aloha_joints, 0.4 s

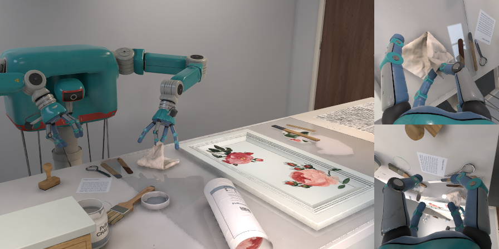R joints 79 59 -72 133 60 -68 -13, 420 -110 138, 47 33 -82, -38 91 15, 70, tips 0 -42 123, 41 0 123, 0 42 123, -42 0 123. L joints 62 69 -66 116 -97 51 2, 463 192 73, 27 -46 -85, 44 -72 53, 0, tips 0 8 121, 76 0 122, 0 -5 120, -75 0 122. Torso joints 482. Camera 1605 -476 566, -78 54 -30, 57 82 1
[1.090, 1.200, -1.160, 2.026, -1.700, 0.888, 0.027, 0.00, 0.000, 0.008, 0.121, 0.076, 0.000, 0.122, 0.000, -0.005, 0.120, -0.075, 0.000, 0.122, 1.379, 1.028, -1.254, 2.325, 1.044, -1.184, -0.220, 0.56, 0.000, -0.042, 0.123, 0.041, 0.000, 0.123, 0.000, 0.042, 0.123, -0.042, 0.000, 0.123, 0.482]

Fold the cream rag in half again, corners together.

[1.019, 1.249, -1.148, 2.061, -1.723, 0.792, -0.002, 0.00, 0.000, 0.005, 0.119, 0.076, 0.000, 0.122, 0.000, -0.001, 0.118, -0.075, 0.000, 0.122, 1.380, 1.029, -1.254, 2.326, 1.045, -1.184, -0.220, 0.55, 0.000, -0.042, 0.123, 0.041, 0.000, 0.123, 0.000, 0.041, 0.123, -0.041, 0.000, 0.123, 0.482]
